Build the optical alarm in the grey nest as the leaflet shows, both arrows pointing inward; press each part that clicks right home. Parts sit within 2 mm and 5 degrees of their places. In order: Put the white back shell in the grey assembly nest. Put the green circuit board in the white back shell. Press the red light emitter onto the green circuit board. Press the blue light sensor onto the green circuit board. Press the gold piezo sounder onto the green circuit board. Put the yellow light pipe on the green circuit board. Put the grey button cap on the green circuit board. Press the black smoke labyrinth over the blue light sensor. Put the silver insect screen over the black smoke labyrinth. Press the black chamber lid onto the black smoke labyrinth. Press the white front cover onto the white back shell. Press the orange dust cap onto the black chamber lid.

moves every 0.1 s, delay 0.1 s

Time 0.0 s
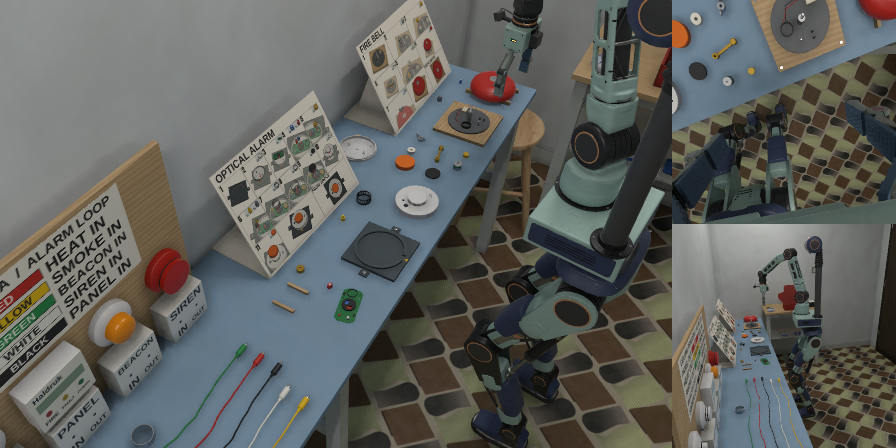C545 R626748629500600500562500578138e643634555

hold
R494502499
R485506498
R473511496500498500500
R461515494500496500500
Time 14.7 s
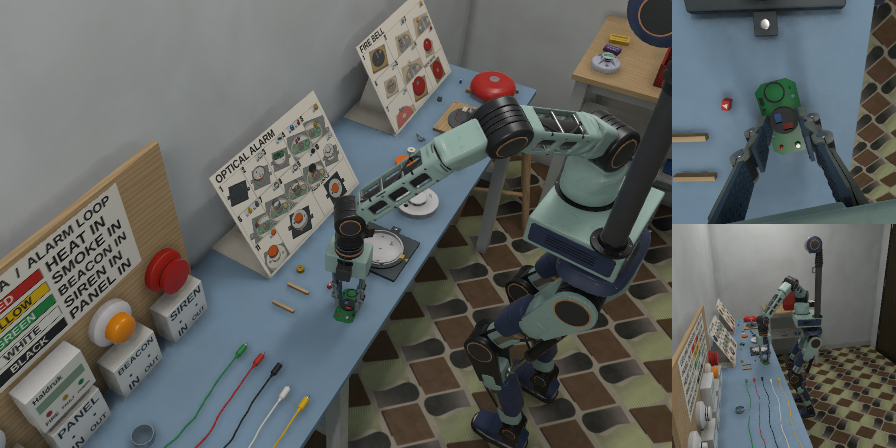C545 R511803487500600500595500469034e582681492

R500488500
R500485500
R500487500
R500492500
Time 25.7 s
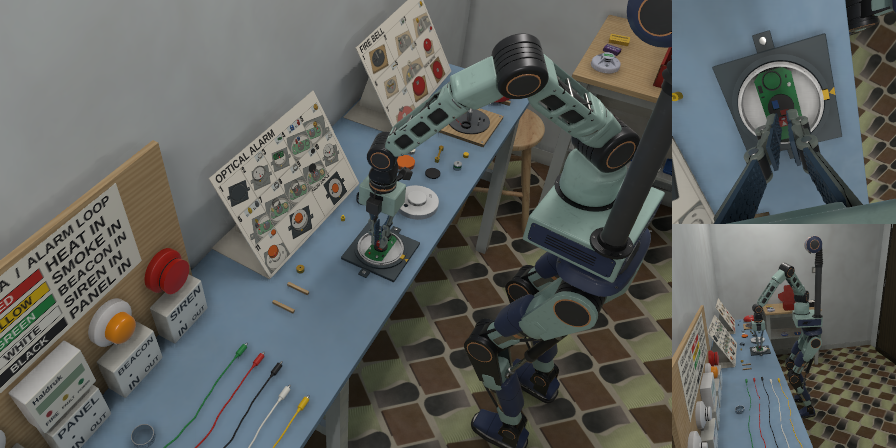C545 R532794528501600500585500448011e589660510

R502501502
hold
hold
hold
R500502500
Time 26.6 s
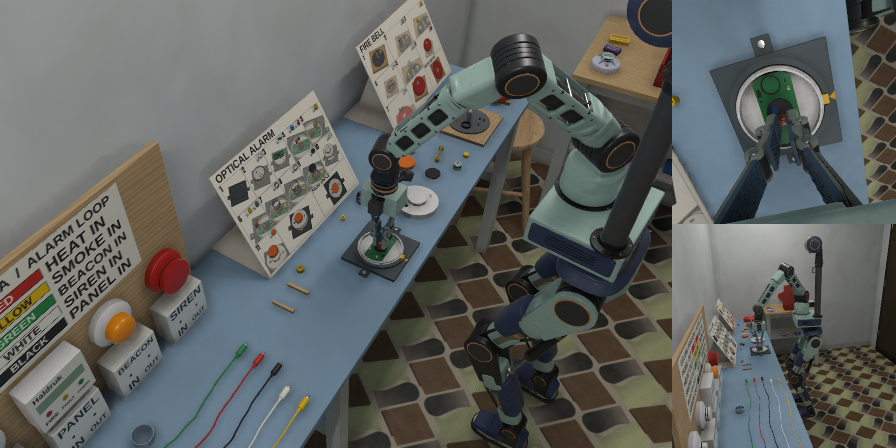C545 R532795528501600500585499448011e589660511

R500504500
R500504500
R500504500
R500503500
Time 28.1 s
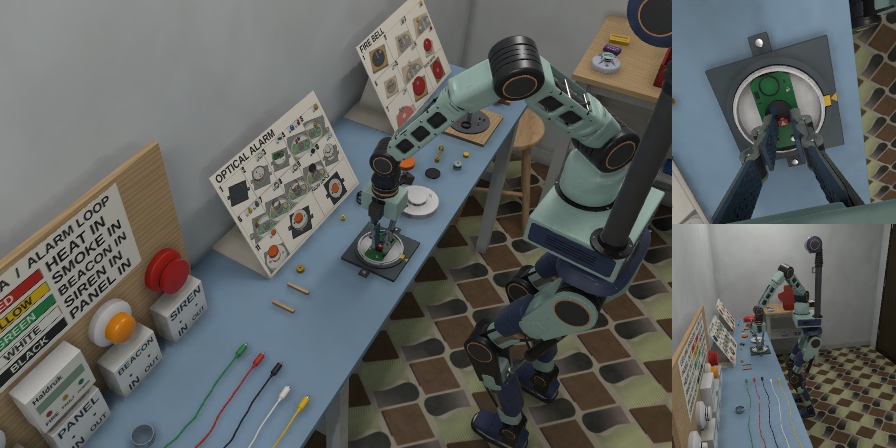C545 R533798528500600500585500447019e588661511

hold
R500492501
R499483501
R499474500
R499470500
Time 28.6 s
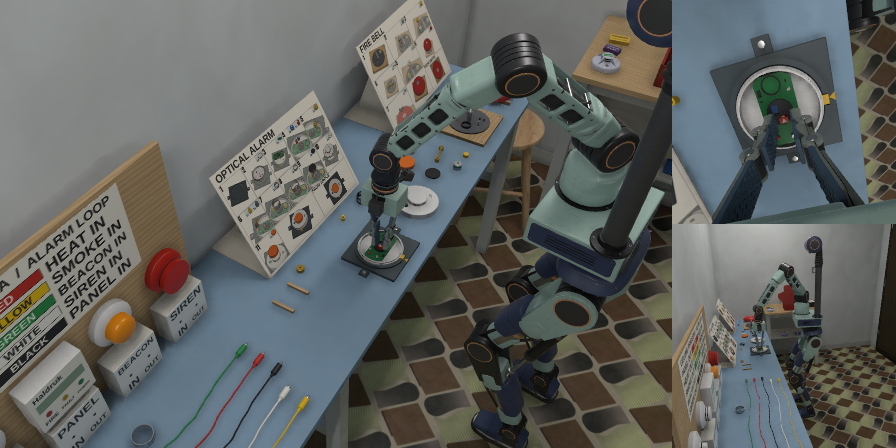C545 R532794528500600500585500448019e590659511

R500473500
R500481500
R500492500
hold
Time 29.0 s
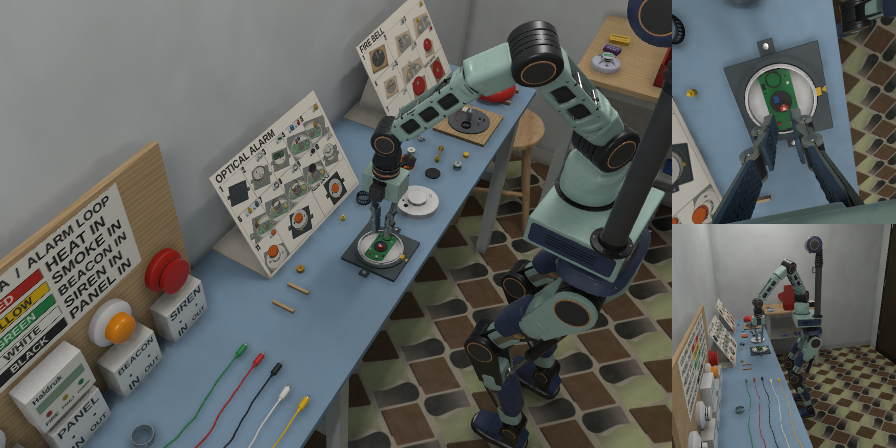C545 R533783528500600500585500448019e595654511

hold
hold
B501497500
B502491500
B504484500
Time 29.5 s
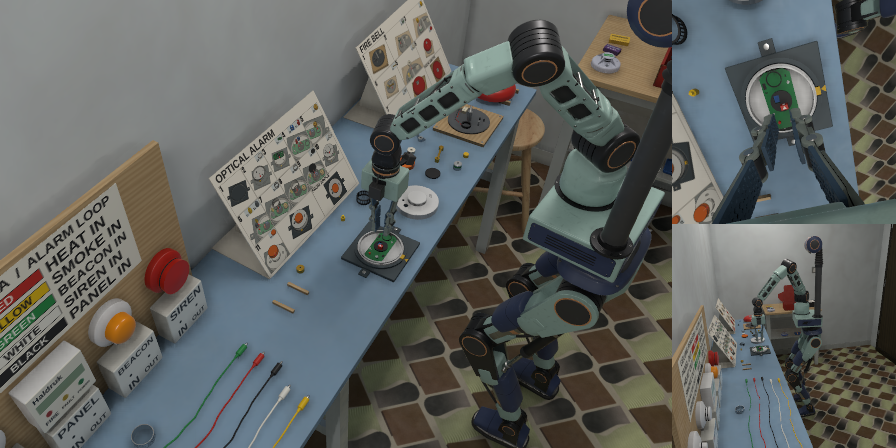C545 R532783529500600500585500448019e596654511

B506478500
B507473500
B508469500
B509467500
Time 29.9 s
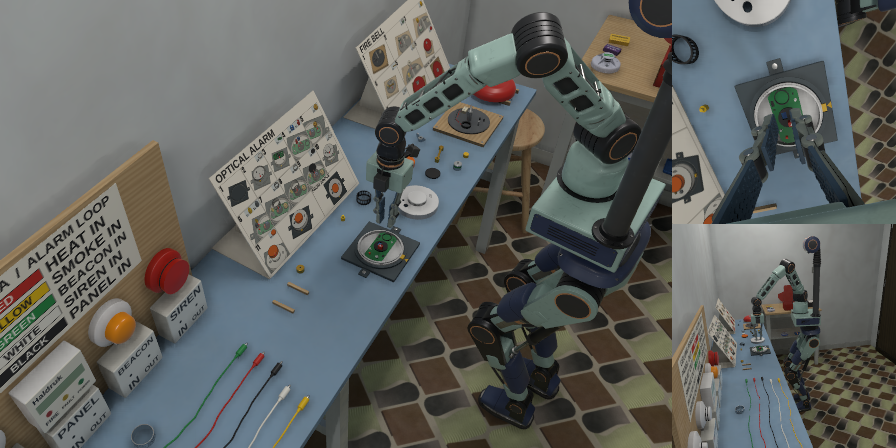C545 R536783537500600500585500448019e599654520

B509466500
B509466500
B508468500
B508471500
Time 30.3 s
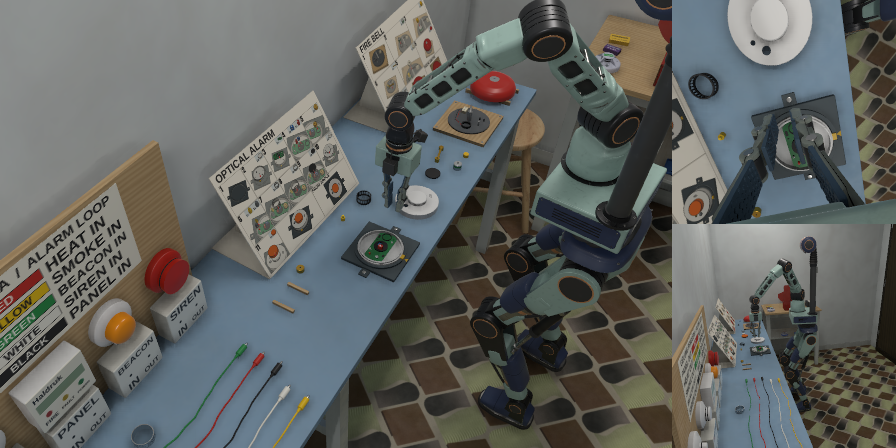C545 R542783551500600500585500448019e605654534

R500500500 B507474500
B505479500
B503486500
B502493500
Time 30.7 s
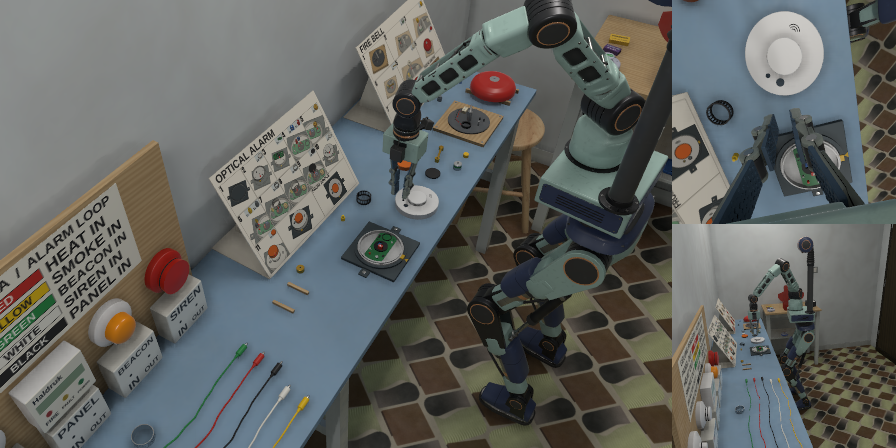C545 R547782562500600500585500448019e610654545

hold
hold
hold
hold
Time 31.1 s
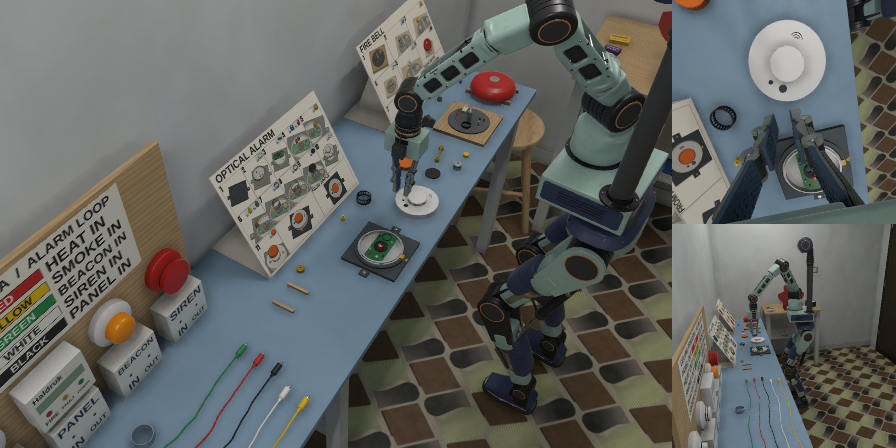C545 R548782564500600500585500448019e611654546

hold
R504500509
R509500520500500500532
R515499535500499500500
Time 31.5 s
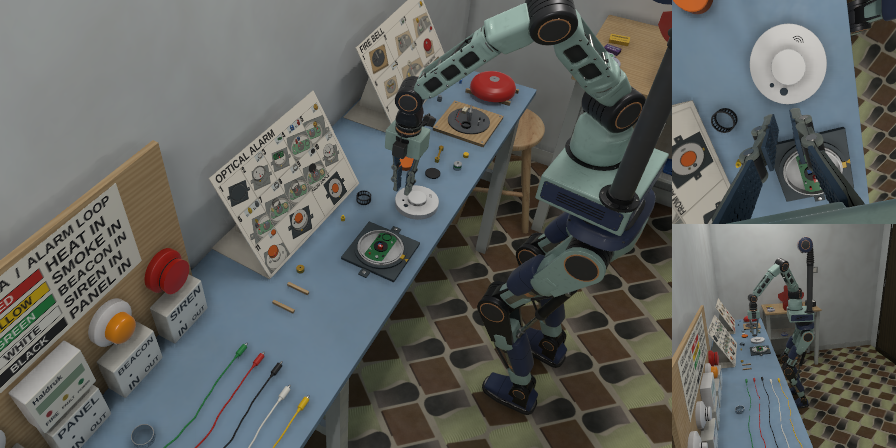C545 R549783566500600500585500447019e611653547

R520499545500497500500
R524500552500495500500
R527501557500494500500
R528501559500492500500
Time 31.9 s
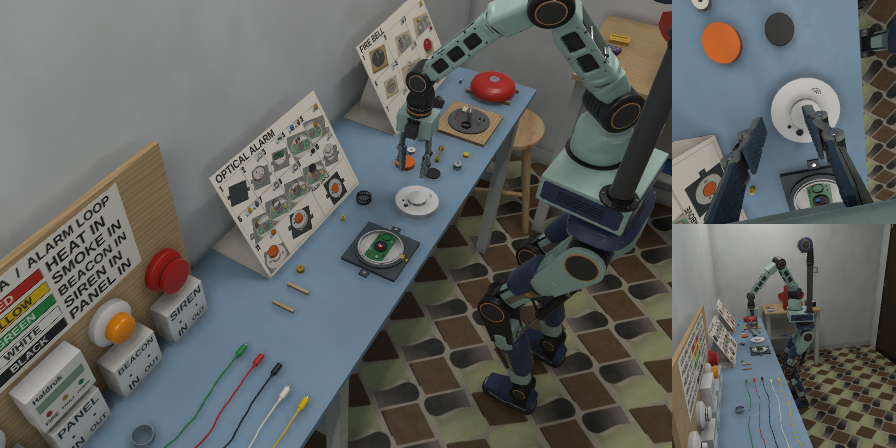C545 R558782586500600500588500452051e613650557

R528501560500490500500
R528500559501490499500
R527500557501490499500
R527499558501490500500
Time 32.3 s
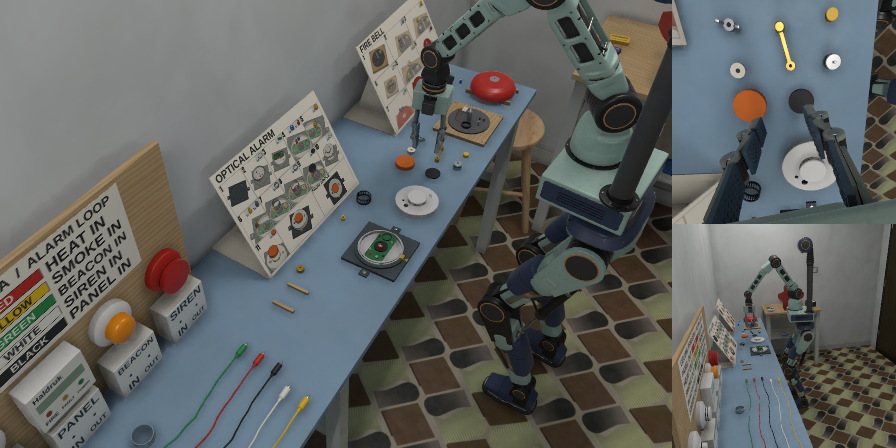C545 R570783612500600500594500465051e615648572

R528498557500490500500
R527499555500490500500
R527501556501490499500
R527501557501490499500
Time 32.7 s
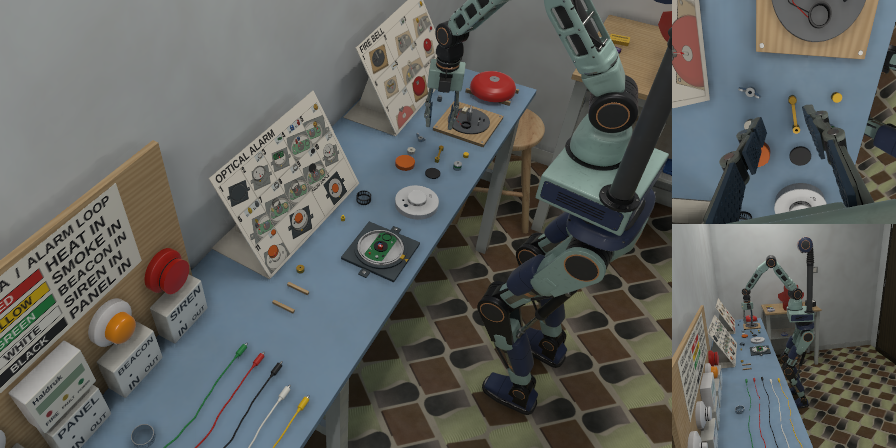C545 R582782637500600499598500480051e618648587

R527500559501490500500
R527500559500490500500
R526501558501490500500
R527501557501490500500
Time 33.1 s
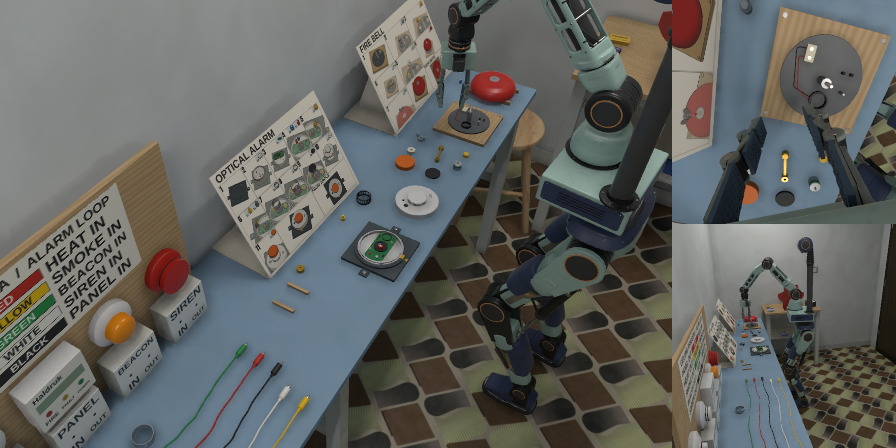C545 R594782663500600499600500496051e621653603

R528501558501490500500
R526501559501490500500
R523500559501490500500e509524534
R519499559501491500500e509528534
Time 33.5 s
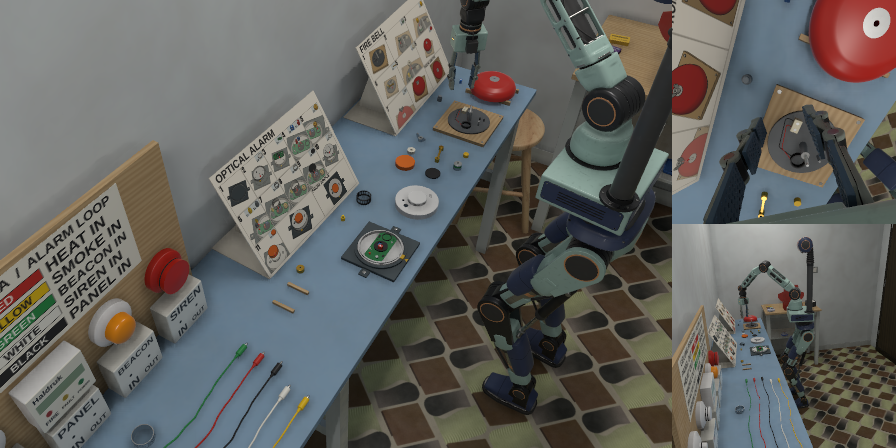C545 R606783688501600500599500511051e626660619

R516500558501492500500e510532536
R510506554501494501500e508536534
R504513546501496501500
R501520535501498500500
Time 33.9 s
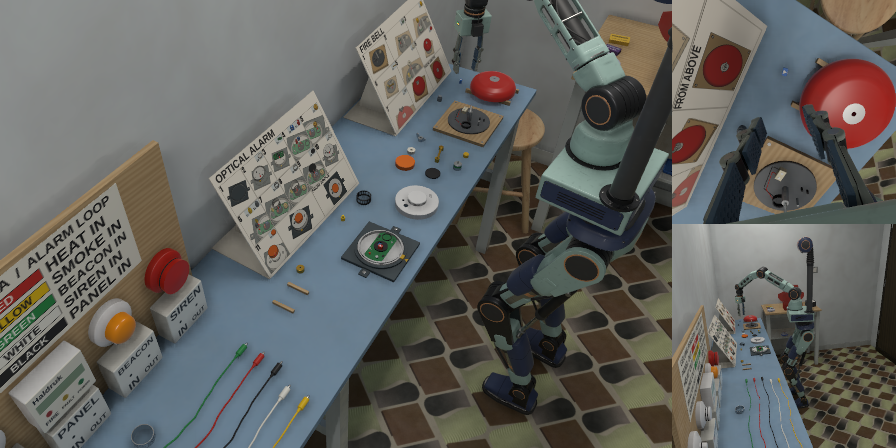C545 R612784713500600499598500522051e630675634

R500524523
R499520513
R498513508
R498507504
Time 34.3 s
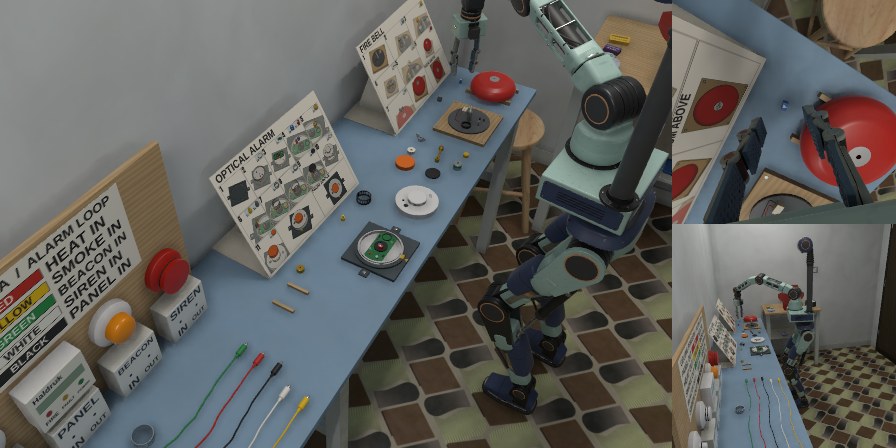C545 R612793722500600500597500523051e631691644

hold
hold
hold
hold
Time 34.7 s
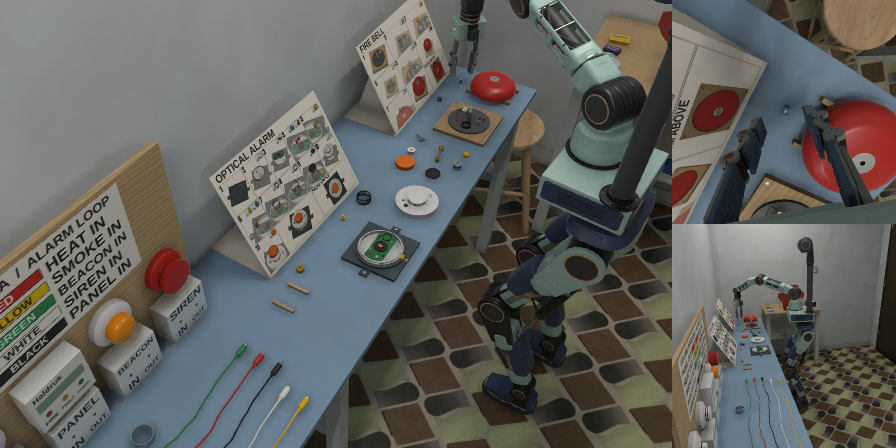C545 R612794723500600500597500523051e631692644

R501500501500509500474
R502500502500519500500
R502501503500526500500
R501501504500531500500
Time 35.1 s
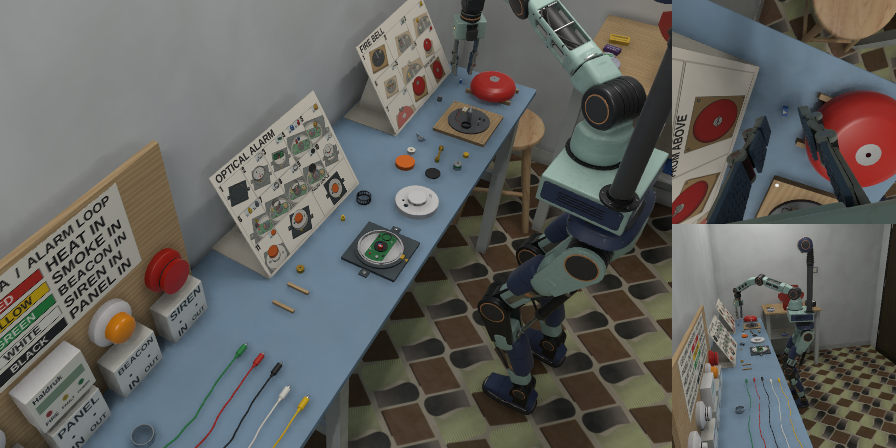C545 R612794723500600500600500505033e631692644

R501501504500529500500
R501502503500522500500
R502506502500512500500
R500512501
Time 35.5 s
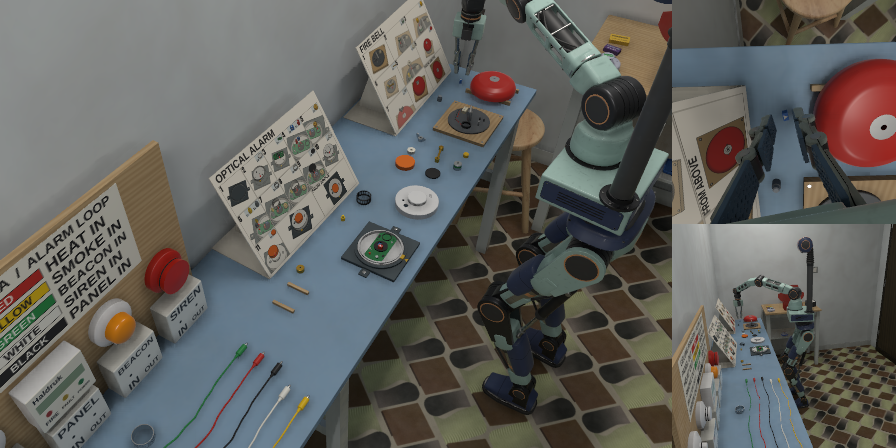C545 R613795725500600500594500467025e630695644

R500515501
R500516501
R500512501
R500508500
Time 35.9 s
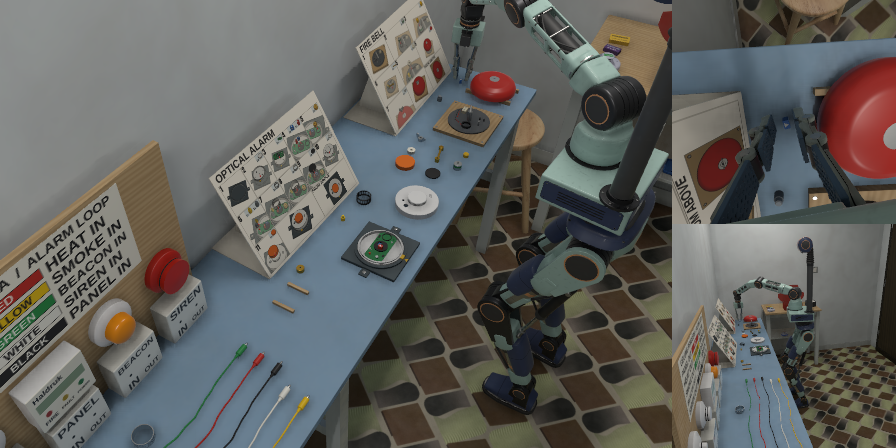C545 R613801725500600500594500466025e630699645

R500504500
hold
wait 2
R500500500500500500475
hold
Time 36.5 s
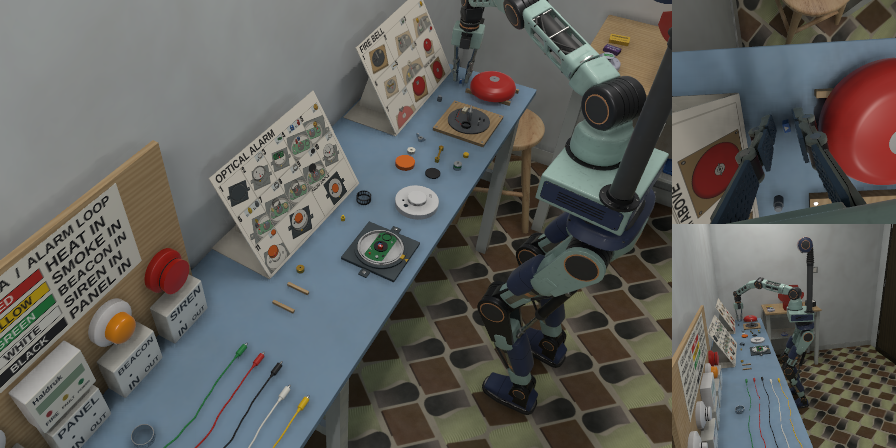C545 R613803725500600500594500466025e630700646

hold
hold
hold
hold
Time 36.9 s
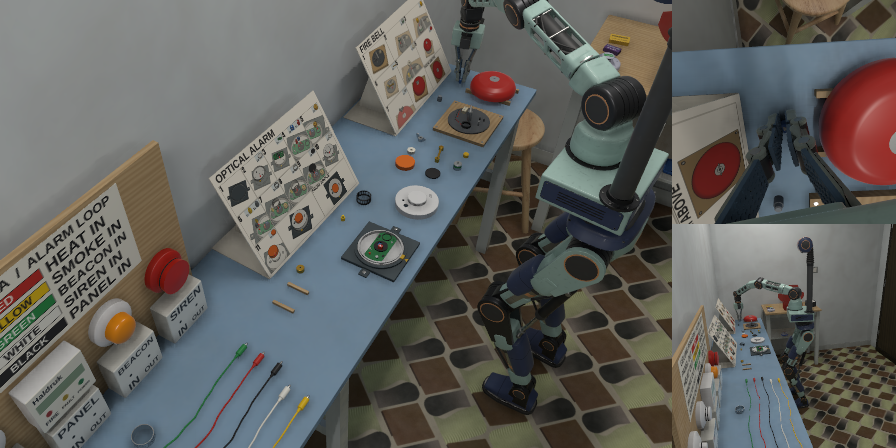C545 R613803725500600500594500466007e630700646

R500496500
R500489499
R501485499
R501485499
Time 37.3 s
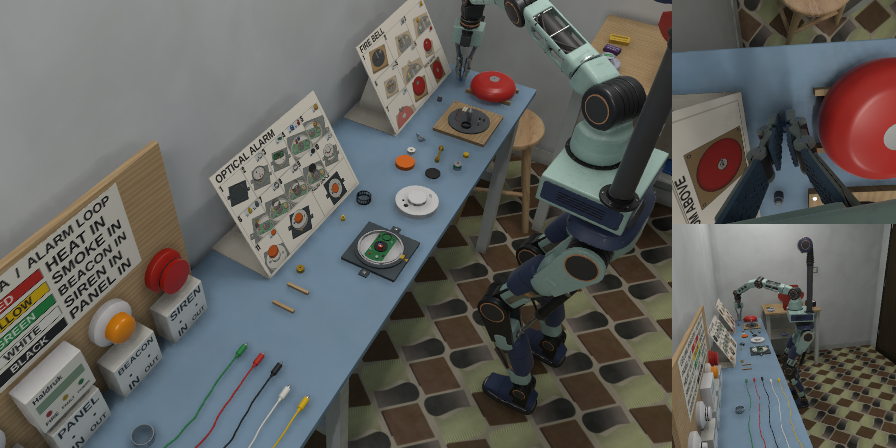C545 R613800725500600500594500466007e630698645

R500489500
hold
hold
hold
R499490496
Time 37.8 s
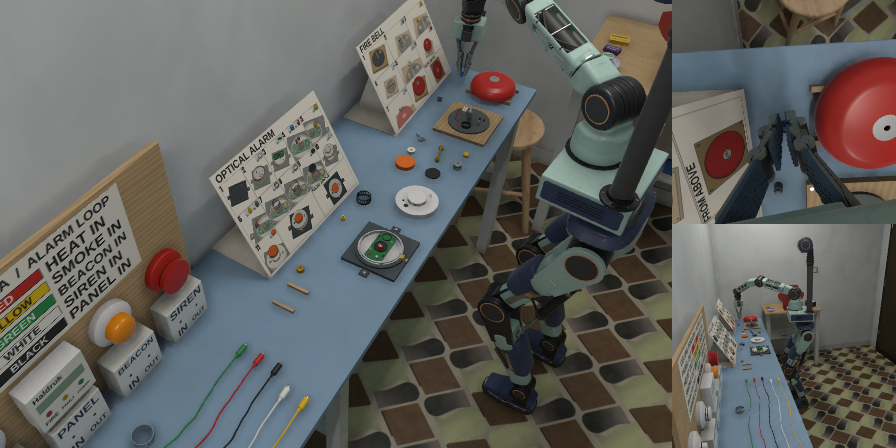C545 R613796725500600500594500466007e630696644

R499479490
R499467480
R500463469500501500500
R497475456
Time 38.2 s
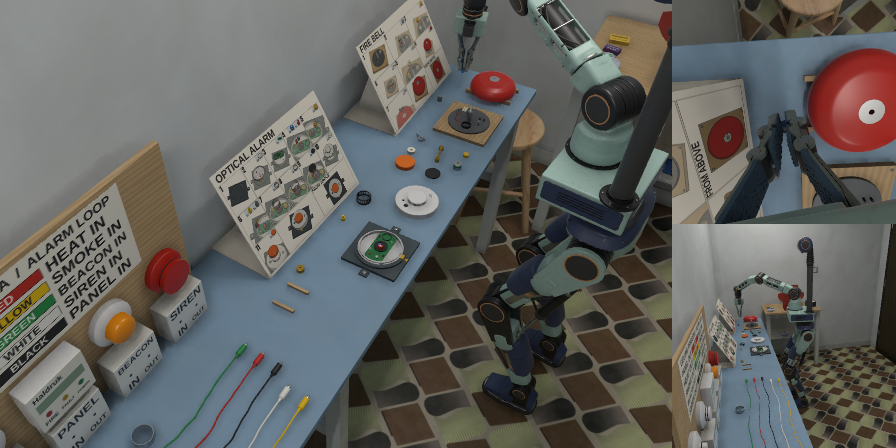C545 R613788720500600501594500466007e629685640

R492490444499501499500
R486499440499502499500
R482500440499502499500
R478501440499502499500
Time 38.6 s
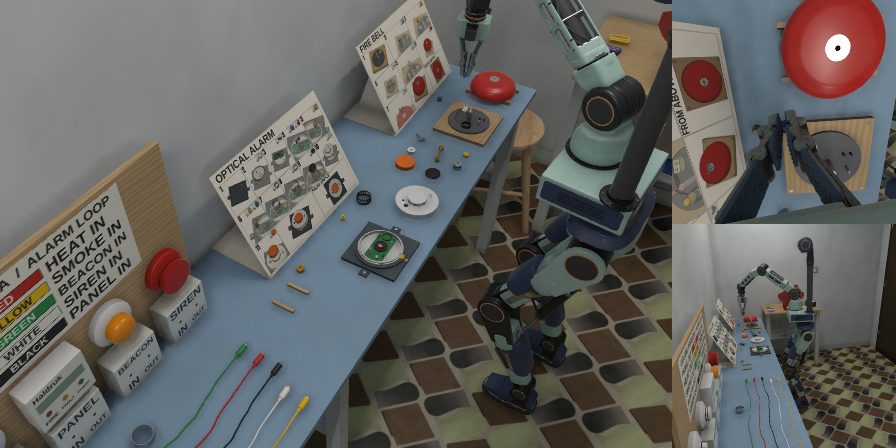C545 R609781698500600501593501464007e625665624

R475502439499502500500
R473501440499502500500
R472500441499502500500e489486463
R471499442499502500500
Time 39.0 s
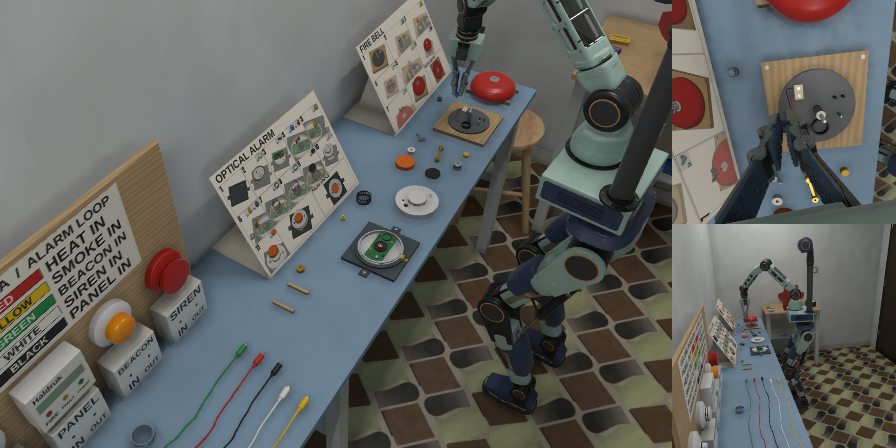C545 R599782671500600501592501461007e621655607

R471498442499502499500
R472498443499502499500
R473500444499502500500
R472500443499502501500
